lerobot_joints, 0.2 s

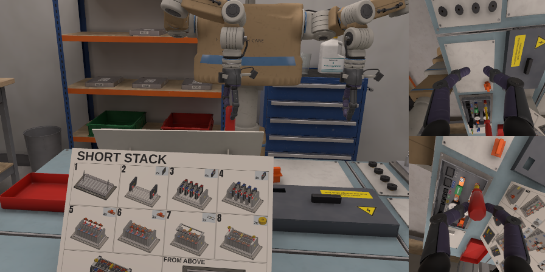R joints 109 -5 -109 80 -73 22 153, 389 -40 223, 0 0 -100, 92 39 0, 25, tips 0 -21 146, 0 21 147. L joints 119 48 -119 117 -75 13 -25, 348 332 226, 0 0 -100, 100 0 0, 24, tips 0 20 146, 0 -20 146. Torso joints 628. Base. Camera 1551 25 537, -94 -12 -32, -13 99 1
{"right_j1.pos": 108.8, "right_j2.pos": -5.4, "right_j3.pos": -108.7, "right_j4.pos": 79.8, "right_j5.pos": -72.9, "right_j6.pos": 21.8, "right_j7.pos": 152.5, "right_grip.pos": 20, "right_thumb_x.pos": 0.0, "right_thumb_y.pos": -20.8, "right_thumb_z.pos": 146.1, "right_index_x.pos": 0.0, "right_index_y.pos": 21.1, "right_index_z.pos": 146.6, "left_j1.pos": 118.9, "left_j2.pos": 48.5, "left_j3.pos": -119.4, "left_j4.pos": 117.2, "left_j5.pos": -75.1, "left_j6.pos": 13.1, "left_j7.pos": -24.6, "left_grip.pos": 19, "left_thumb_x.pos": 0.0, "left_thumb_y.pos": 20.3, "left_thumb_z.pos": 145.7, "left_index_x.pos": 0.0, "left_index_y.pos": -20.4, "left_index_z.pos": 146.2, "t1.pos": 627.9, "forward.pos": 0.0, "left.pos": 0.0, "turn_left.pos": 0.0}

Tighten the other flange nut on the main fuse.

{"right_j1.pos": 108.7, "right_j2.pos": -5.6, "right_j3.pos": -108.6, "right_j4.pos": 79.6, "right_j5.pos": -73.0, "right_j6.pos": 21.8, "right_j7.pos": 153.0, "right_grip.pos": 8, "right_thumb_x.pos": 0.0, "right_thumb_y.pos": -14.8, "right_thumb_z.pos": 144.1, "right_index_x.pos": 0.0, "right_index_y.pos": 12.7, "right_index_z.pos": 144.4, "left_j1.pos": 118.9, "left_j2.pos": 48.5, "left_j3.pos": -119.4, "left_j4.pos": 117.2, "left_j5.pos": -75.1, "left_j6.pos": 13.1, "left_j7.pos": -24.7, "left_grip.pos": 19, "left_thumb_x.pos": 0.0, "left_thumb_y.pos": 20.4, "left_thumb_z.pos": 145.6, "left_index_x.pos": 0.0, "left_index_y.pos": -20.5, "left_index_z.pos": 146.1, "t1.pos": 627.9, "forward.pos": 0.0, "left.pos": 0.1, "turn_left.pos": 0.0}
